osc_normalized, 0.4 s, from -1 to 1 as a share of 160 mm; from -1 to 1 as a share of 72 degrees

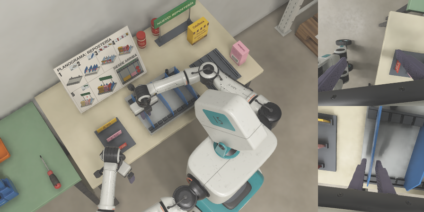R 505 43 80, 0 0 -100, -14 -99 0, 24. L 352 332 192, 0 0 -100, 99 16 0, 128. Base. Camera -87 448 1852, 30 -25 -92, -69 -72 -3

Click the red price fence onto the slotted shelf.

[-0.024, -0.040, 0.393, 0.001, -0.002, -0.170, 0.00, 0.124, 0.108, -0.362, 0.000, 0.000, 0.000, -1.00, 0.000, 0.000, 0.000]
